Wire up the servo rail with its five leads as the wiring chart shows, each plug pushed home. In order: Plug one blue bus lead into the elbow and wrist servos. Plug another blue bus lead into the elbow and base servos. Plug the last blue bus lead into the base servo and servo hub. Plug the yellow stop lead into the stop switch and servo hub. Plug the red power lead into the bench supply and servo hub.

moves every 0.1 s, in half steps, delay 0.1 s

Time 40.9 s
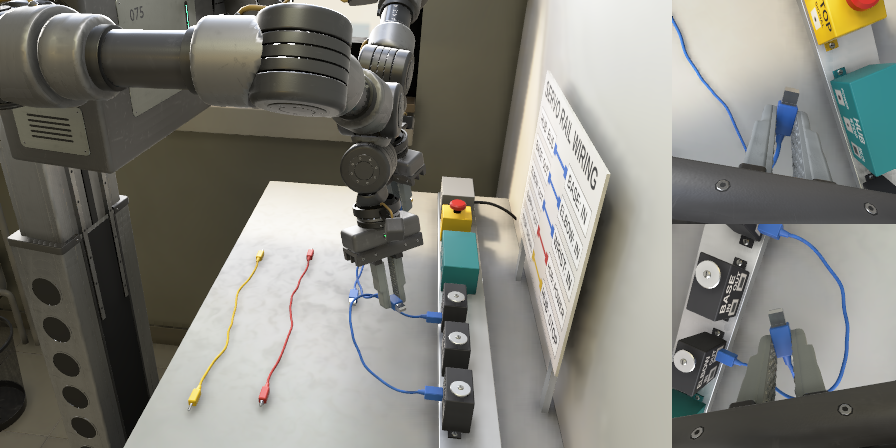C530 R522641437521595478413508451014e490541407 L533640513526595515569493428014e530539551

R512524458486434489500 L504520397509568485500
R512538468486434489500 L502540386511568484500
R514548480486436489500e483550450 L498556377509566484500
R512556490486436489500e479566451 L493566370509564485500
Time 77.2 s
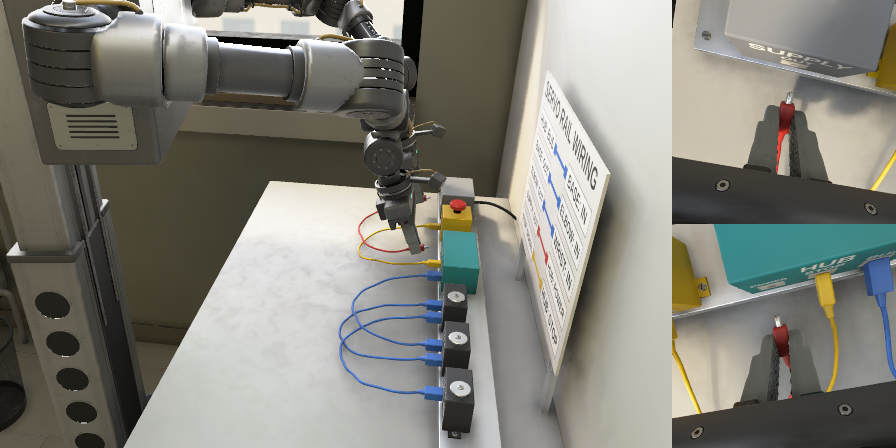C530 R541661507532595496485500401010e510561461 L549661561533594495485500401010e501558609

R507504499504500525500 L507502499504500525500
R508504498503500520500 L506502497504500521500
R508502498503500515500 L508502498503498515500
R508502498501500510500 L508502498501498510500
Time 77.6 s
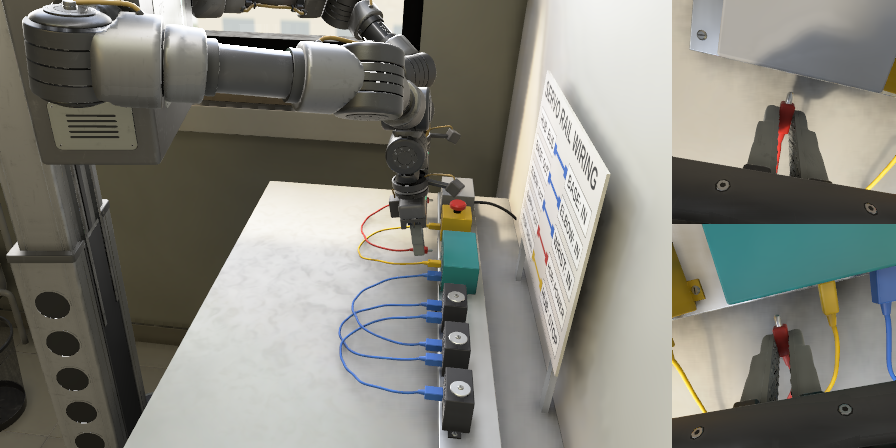C530 R543661507517599498485500401010e510562460 L551661561517598497485500401010e504557601

R510500499 L509502500
R511500497 L512500500
R513500498 L513500498
R513500498 L514500496
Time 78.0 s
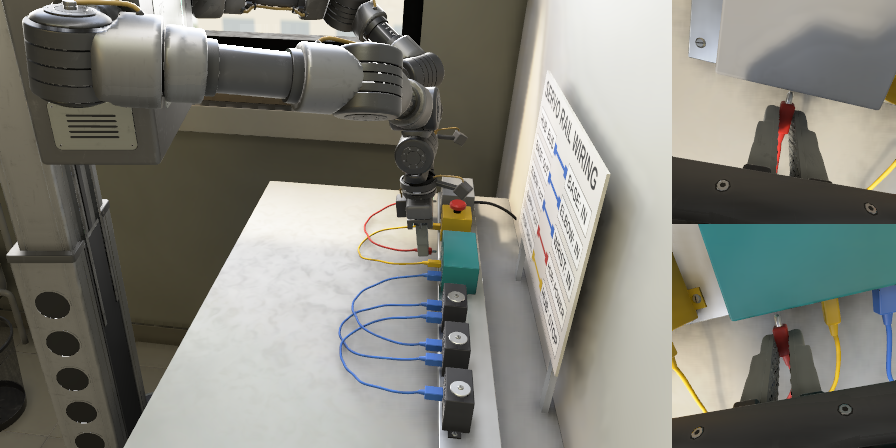C530 R545662507514599498485500401010e510563461 L553661561514599498486500401010e506558597

R513500498 L513500498
R515500497 L514498499
R520500497 L520498497
R528498495 L527498497
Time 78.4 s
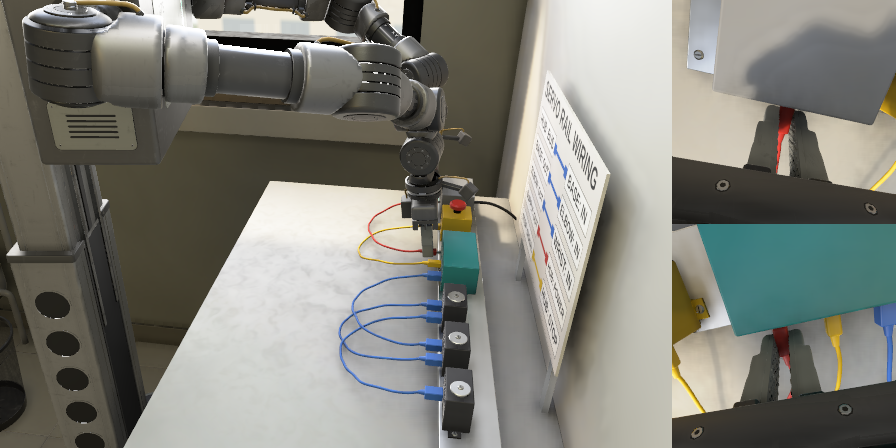C530 R547662507513599498485500401010e510563462 L555662561513599498486500401010e506558595

R533498493 L535498494
R535498494 L535498494500500496500
R532498495
R520498497 L520498497
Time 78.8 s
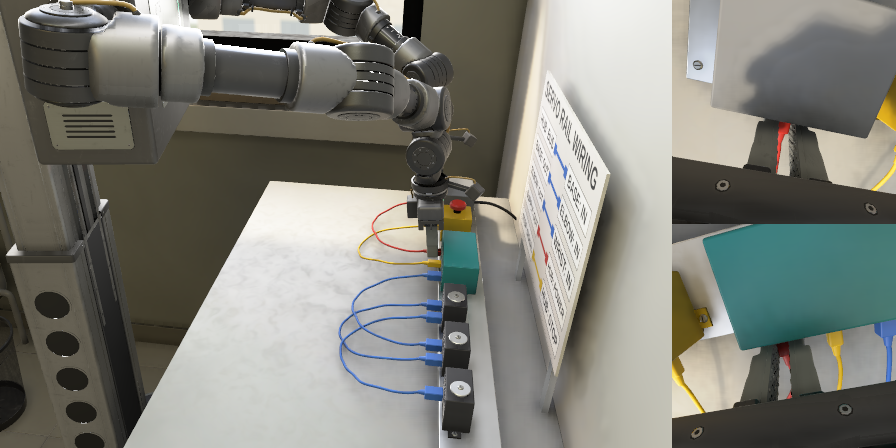C530 R549662506512599498485500401010e509564465 L557661560512599498486500401010e507559591

R508500498 L510498499
R503500499 L503498499
R497498501 L497498501
R497498501 L497498501
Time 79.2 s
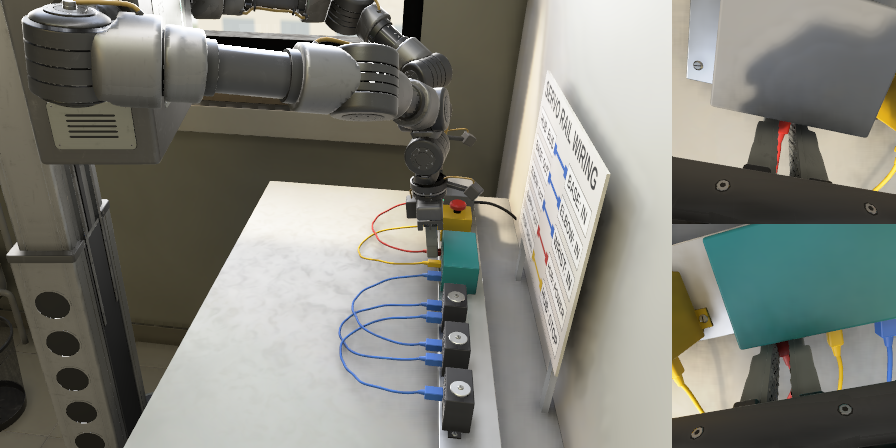C530 R549662506513599498485500401010e509563463 L557662560514599498486500401010e507559593

hold
hold
R498498499498500499510 L498498499500500500510
hold
hold
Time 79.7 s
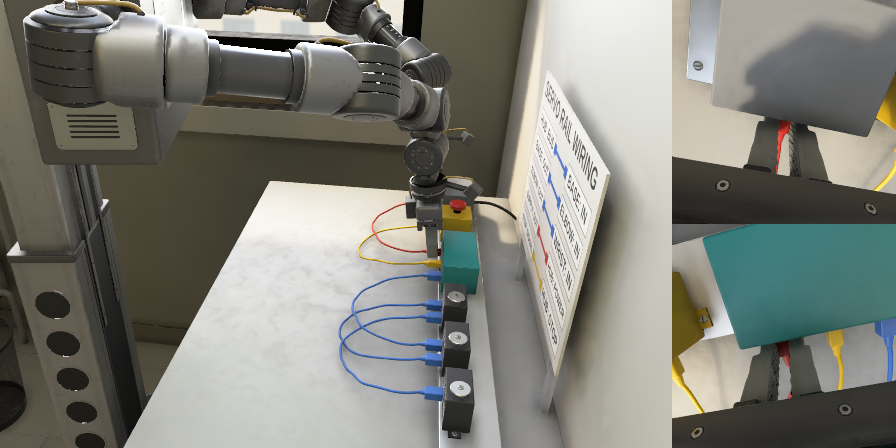C530 R549662506514599498485500401017e509563463 L557662560514599498486500401011e507559594

hold
R496496500 L497496501
R486476501 L487476502
R469450501500502500500 L470450508
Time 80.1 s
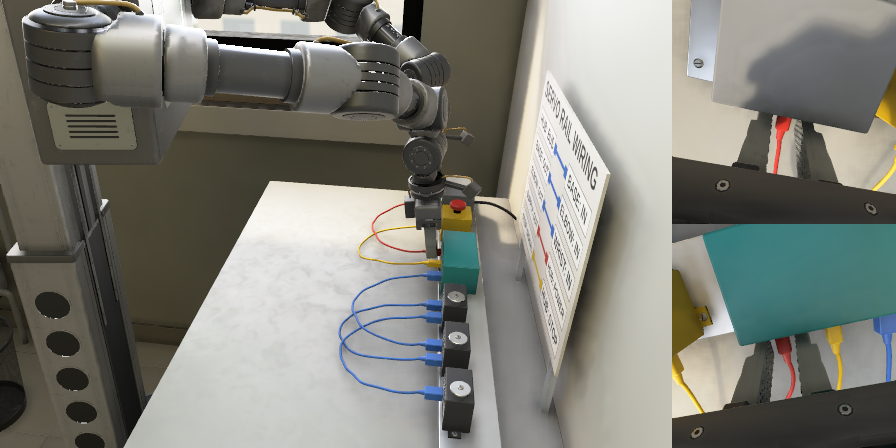C530 R548661506514599497485500401020e509563463 L556661560514599498486500401020e507558594

R440428492500508500500 L445428524500494500500
R415420480500514500500e518440439 L423420544500488500500e470432582
R398422469500518500500e516436438 L410424562500480500500e458438596
R397432463500520500500e509432450 L412432568499478502500e450448594
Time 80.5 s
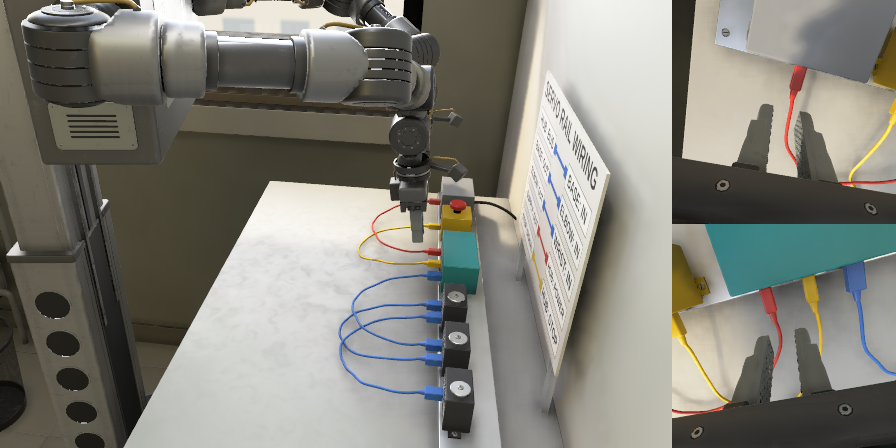C530 R539650505514599497481500402020e513554455 L548650564515599499489500401020e503549605

R409448465499518502500e505440466 L425450561499480502500
R432464474499514502500e500444488 L444464547499486502500
R463480484e498464499 L468482525501492503500
R486492492501504503500e499482497 L488492509
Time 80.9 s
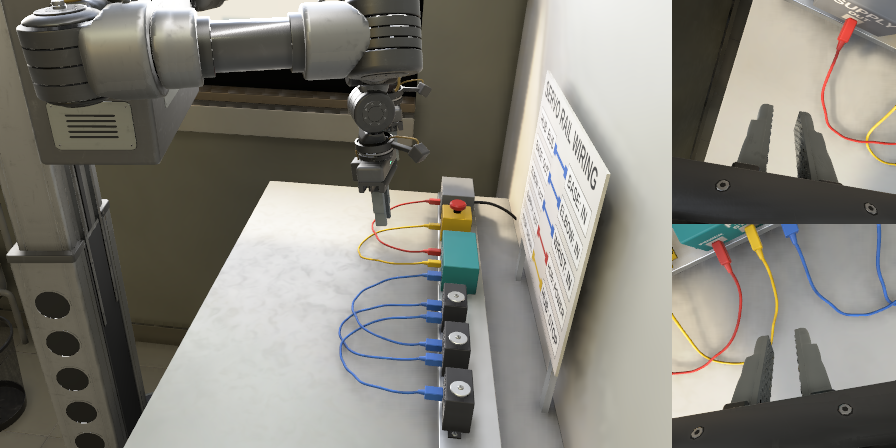C530 R521639499515599496470501405020e514543448 L533639575515599500502500400020e494541621

R497500498501502503500e499494502
Re500500500
L500500500
hold
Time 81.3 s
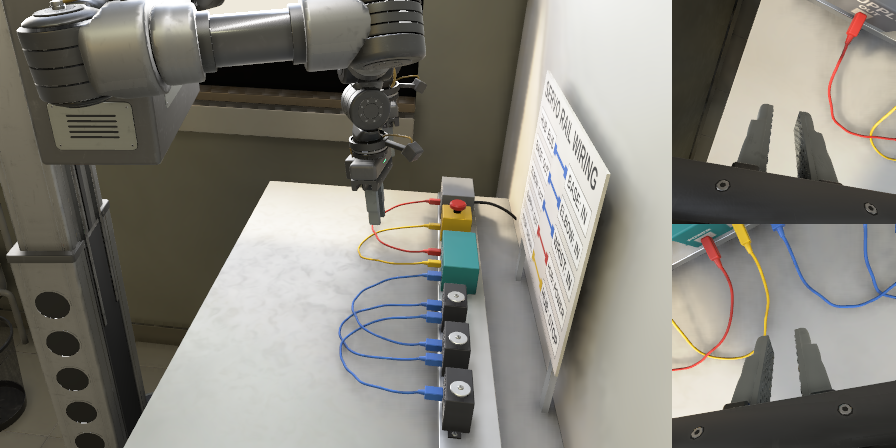C530 R520638498514599496468500405020e514540448 L532638576514599500503500400020e493540622

R500500500
hold
hold
R501500498
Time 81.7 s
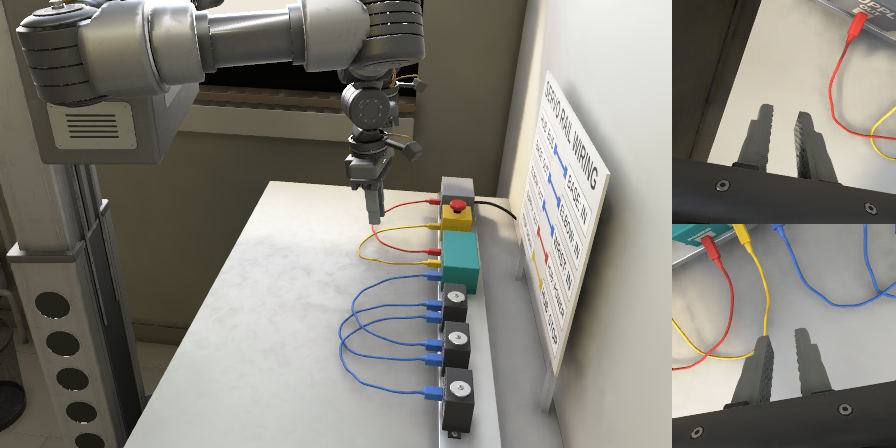C530 R520638498514599496468500405020e514540448 L531638577514599500503500400020e493540622

hold
hold
hold
L500500500
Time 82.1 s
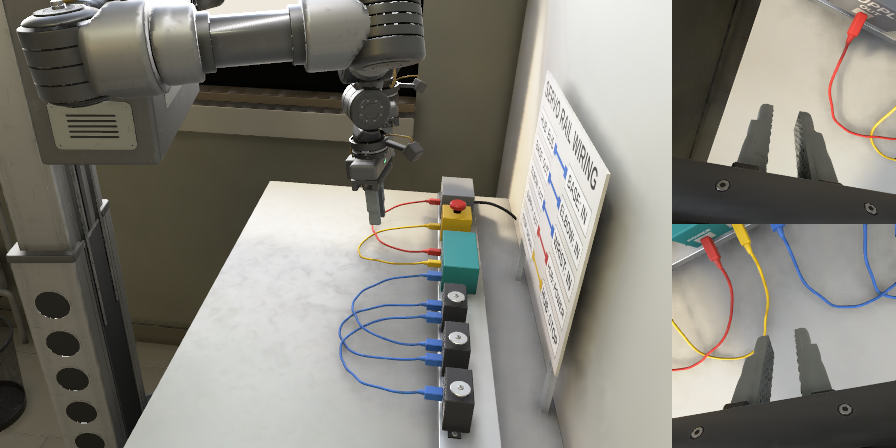C530 R520638498513599496468500405020e514540448 L531638577514599500503500400020e493540622

hold
hold
hold
hold
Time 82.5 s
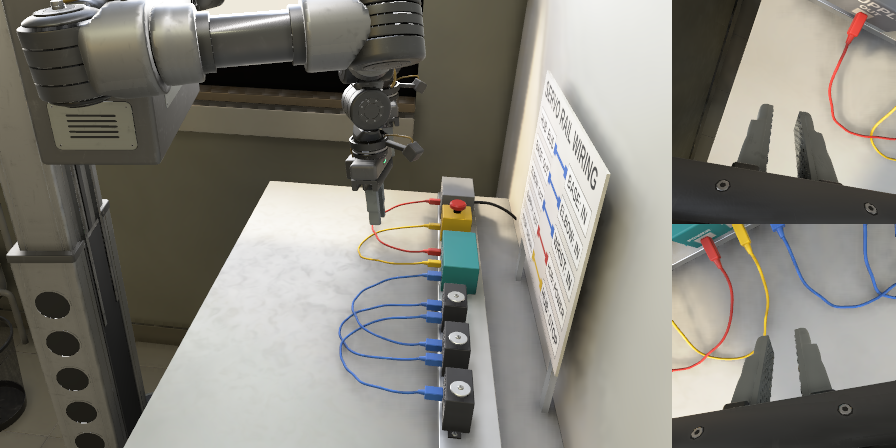C530 R520638498513599496468500405020e514540448 L531638577514599500503500400020e493540622

done
